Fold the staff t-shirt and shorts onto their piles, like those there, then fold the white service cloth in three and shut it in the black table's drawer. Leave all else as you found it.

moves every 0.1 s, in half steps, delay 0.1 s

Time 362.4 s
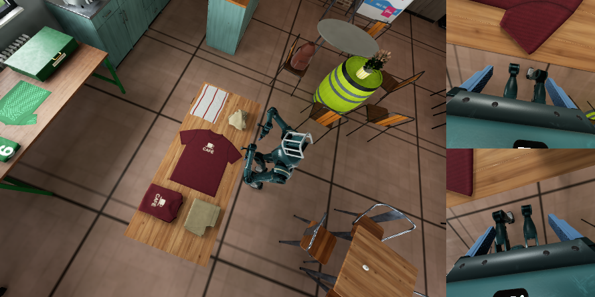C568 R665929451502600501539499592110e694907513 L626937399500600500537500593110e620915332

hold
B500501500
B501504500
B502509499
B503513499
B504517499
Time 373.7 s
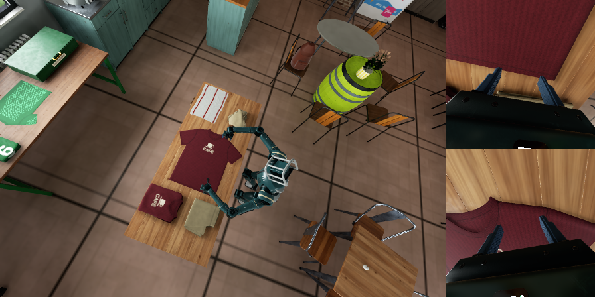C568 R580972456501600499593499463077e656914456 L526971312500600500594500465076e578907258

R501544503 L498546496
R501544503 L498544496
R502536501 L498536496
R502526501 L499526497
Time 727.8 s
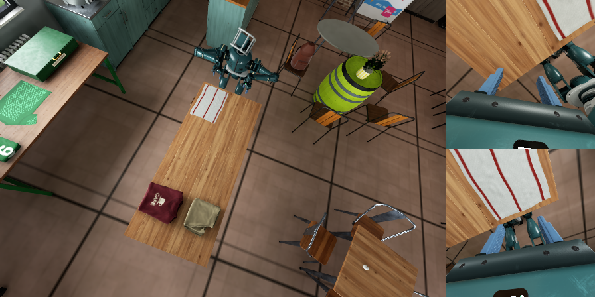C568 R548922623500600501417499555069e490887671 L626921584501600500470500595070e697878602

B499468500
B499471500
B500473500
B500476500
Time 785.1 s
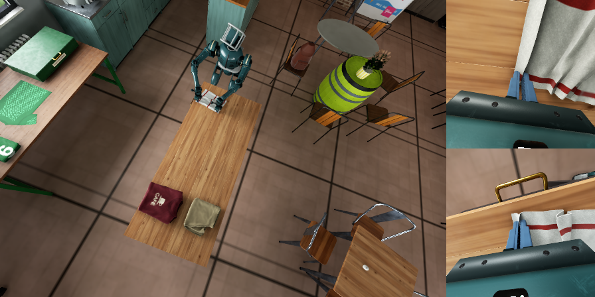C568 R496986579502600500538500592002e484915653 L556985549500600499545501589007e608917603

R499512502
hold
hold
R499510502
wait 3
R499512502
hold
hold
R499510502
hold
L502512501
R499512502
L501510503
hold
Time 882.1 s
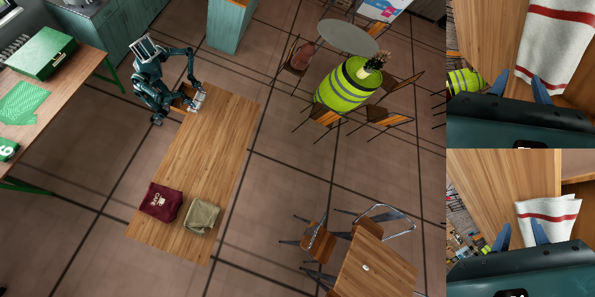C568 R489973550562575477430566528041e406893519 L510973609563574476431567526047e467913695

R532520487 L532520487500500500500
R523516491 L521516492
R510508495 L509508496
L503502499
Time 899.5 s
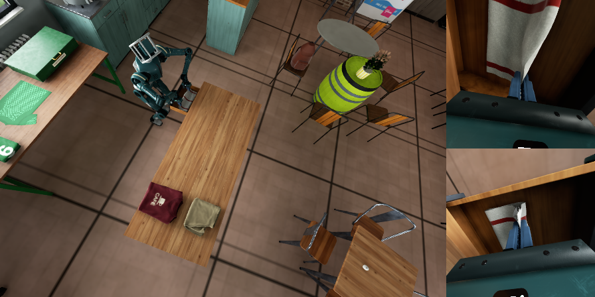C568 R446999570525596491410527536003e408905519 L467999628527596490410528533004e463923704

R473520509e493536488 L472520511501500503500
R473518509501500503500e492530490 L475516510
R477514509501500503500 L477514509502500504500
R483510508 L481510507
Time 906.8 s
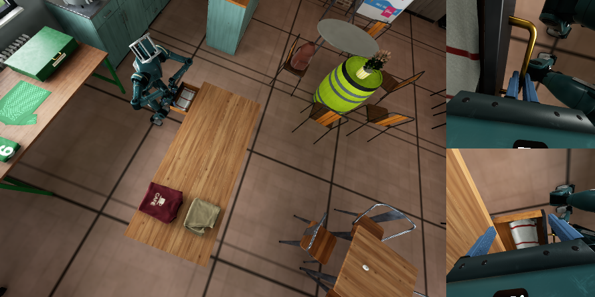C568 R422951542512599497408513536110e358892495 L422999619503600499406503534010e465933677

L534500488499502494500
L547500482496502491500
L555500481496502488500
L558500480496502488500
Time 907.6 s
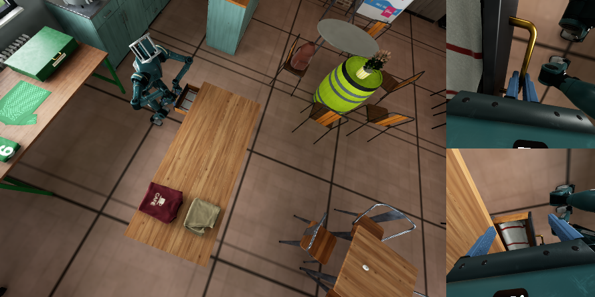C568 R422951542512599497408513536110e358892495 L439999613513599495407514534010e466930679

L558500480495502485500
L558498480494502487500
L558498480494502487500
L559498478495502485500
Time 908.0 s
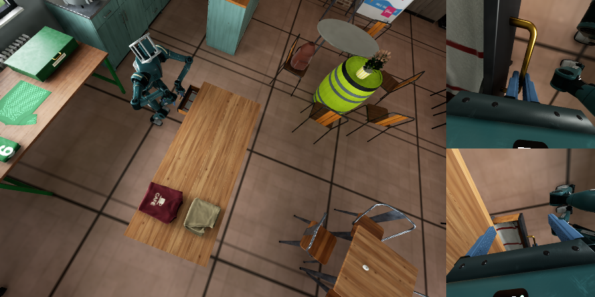C568 R422951542512599497408513536110e358892495 L450999608522597492409523533010e466929678

L559498478495502485500
L557498477494502484500
L556500479492502486500
L553500479494502487500
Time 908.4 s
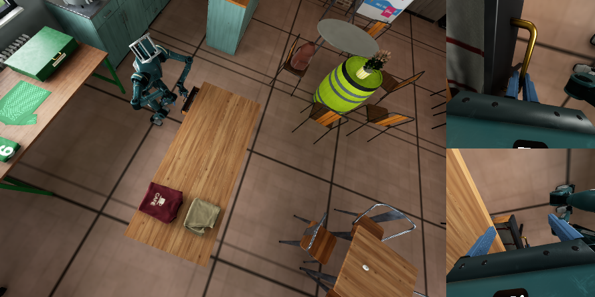C568 R422951542512599497408513536110e358892495 L462999604531594489411533532010e466928677

L553500479496502488500
L553500479496502488500
L548500481496502488500
L536500485496502491500
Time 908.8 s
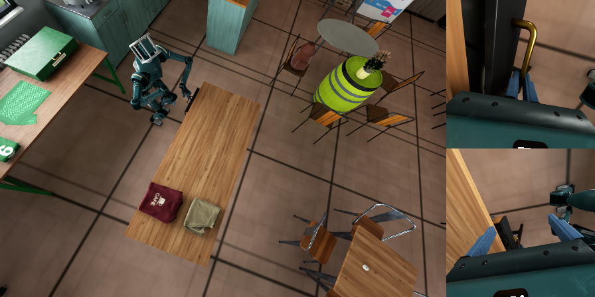C568 R422951542512599497408513536110e358892495 L472999600538591486414541531010e466928676

L523500491497502493500
hold
hold
hold
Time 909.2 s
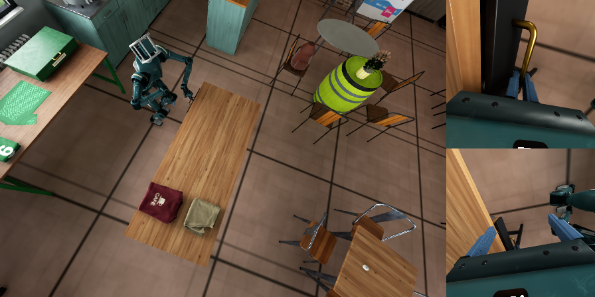C568 R422951542512599497408513536110e358892495 L479999598543589484417546530010e466929675

L497500498
L493502496498504499500
L489506495497504501500
L487508491
L484510488496504502500
L500500500500500500500
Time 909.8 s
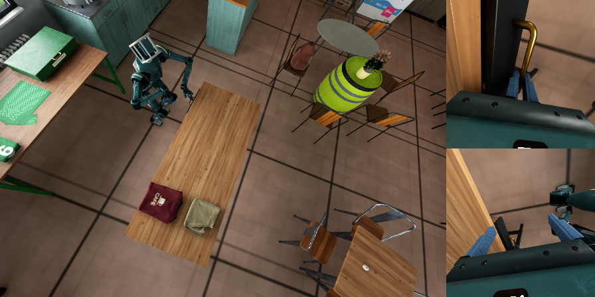C568 R423951542512599497408513536110e358892495 L479999598544588483417547530010e466929675

hold
hold
hold
hold
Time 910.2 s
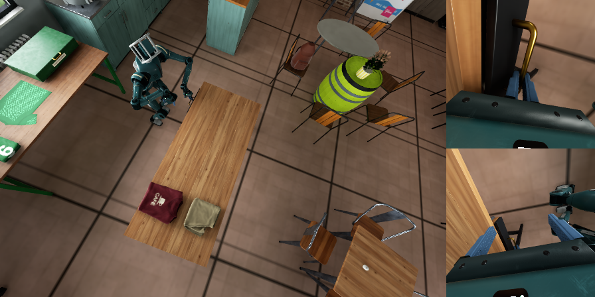C568 R422951542512599497408513536110e358892495 L479999598544588483417548530010e466929675

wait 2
L504500498
L508500495501502498500
L510500495
L512500496502502497500
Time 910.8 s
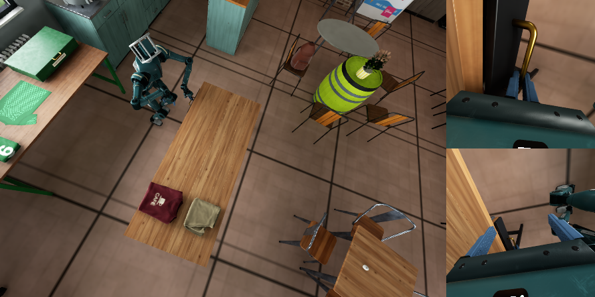C568 R422951542512599497408513536110e358892495 L480999597545588483417548530010e466929675

L513500494500502496500
L513500494
L510500495
L510500495
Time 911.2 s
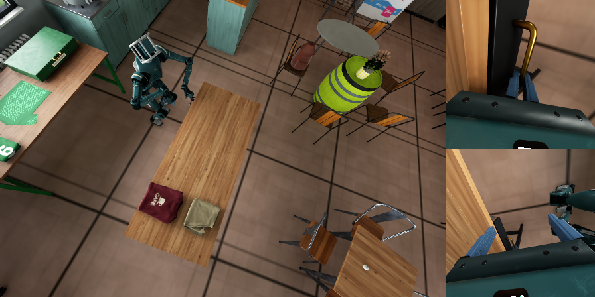C568 R422951542512599497408513536110e358892495 L482999596546587483418549530010e466929674

L509500496499502497500
L508500495
L507500497
L507500497
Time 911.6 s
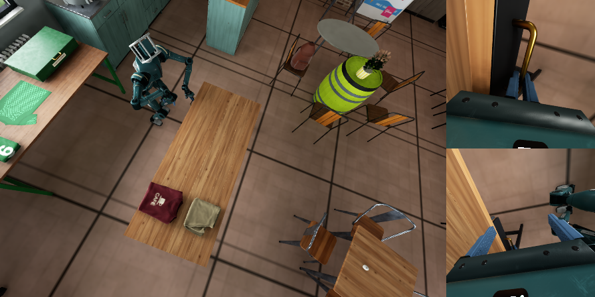C568 R422951542512599497408513536110e358892495 L484999596547587483418550530010e466929674

L507500497
L507500497
hold
L507500497
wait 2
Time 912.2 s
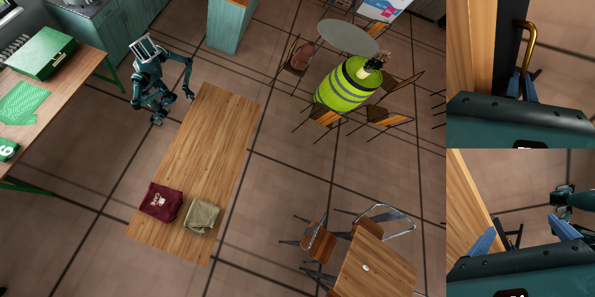C568 R422951542512599497408513536110e358892495 L484999595547587483418550530010e466929674

L504500498499502497515
L503500499
L500500500500502500500
hold
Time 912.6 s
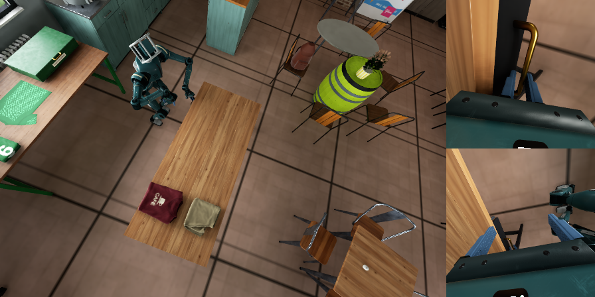C568 R422951542512599497408513536110e358892495 L485999595547586483419551530024e466929674

hold
hold
hold
L493488503
L484472506500500500503
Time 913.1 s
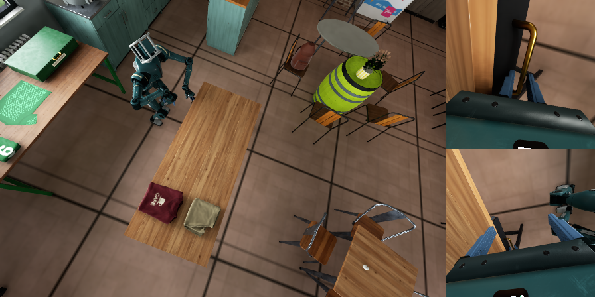C568 R422951542512599497408513536110e358892495 L484999595547587483419550531025e466929674

L472454511
L464442515501498503512
L463438524503498507500e508458521
L466438531505500508513
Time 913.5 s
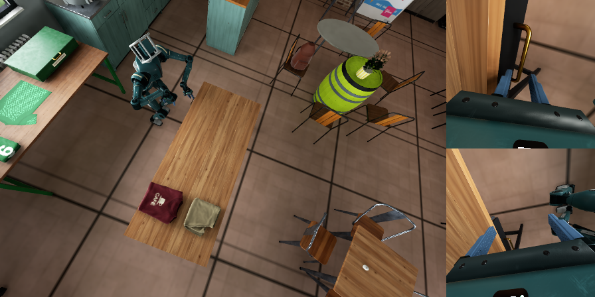C568 R422951542512599497408513536110e358892495 L478995598546587483418549530037e467925677

L469440537504500509500
L470442540504500512516
L474444545506500513500
L476446549506500513517
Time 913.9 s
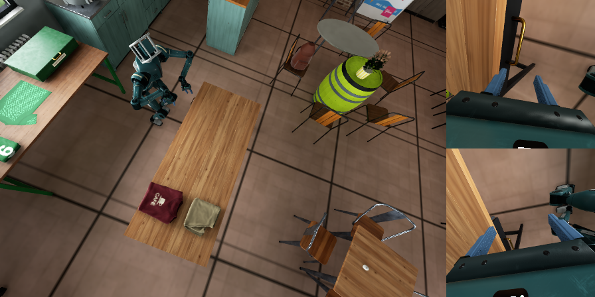C568 R422951542512599497408513536110e358892495 L471982607539591485415542532062e468916685

L478446553505500515500
L481448556506500516518
L482450558508500514500
L482450558506500513514
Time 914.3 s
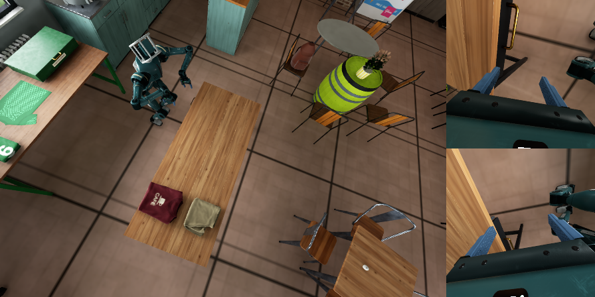C568 R422951542512599497408513536110e358892495 L467972617531594489411533533084e466909696

L484452559506500513500
L487454561505500515508e474470559
L491458563506500513500e471476560
L494460562506500513505
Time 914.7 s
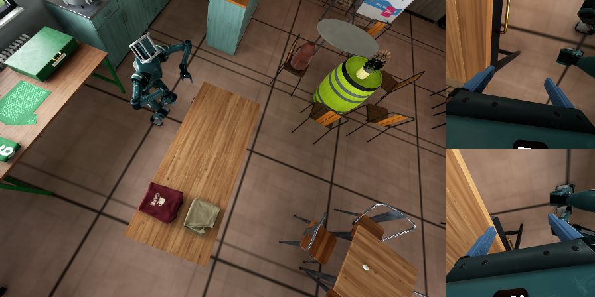C568 R422951542512599497408513536110e358892495 L464960631520598493409521534105e462903709

L496468552505500510500
L497478538503498507500
L499488521502498504500
L500496507
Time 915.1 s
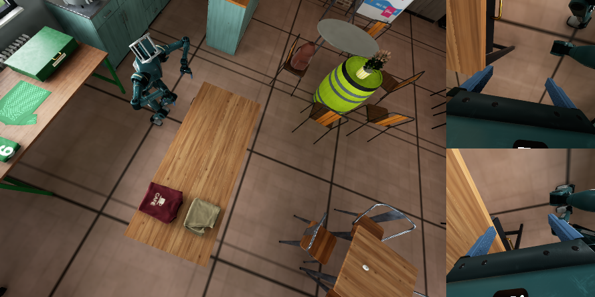C568 R422951542512599497408513536110e358892495 L463954641514599495407515534110e456901719

hold
L500502500500500500500
hold
hold
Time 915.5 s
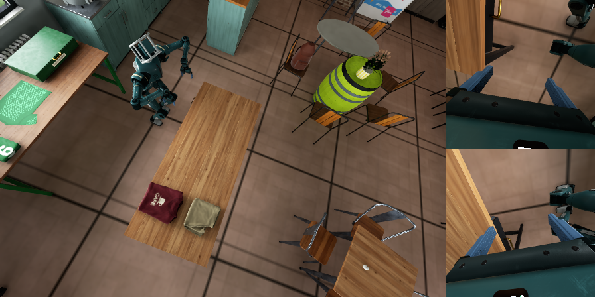C568 R422951542512599497408513536110e358892495 L463954642513599496407514534110e455901720

hold
hold
hold
hold
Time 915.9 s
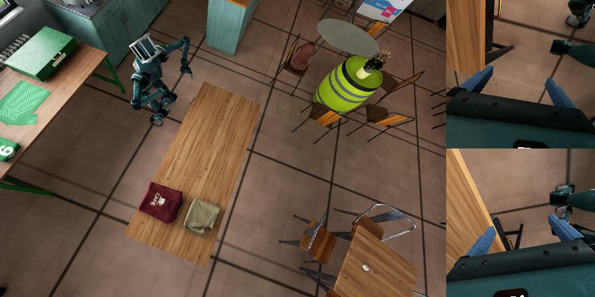C568 R422951542512599497408513536110e358892495 L463954642513599496407514534110e455901720

done
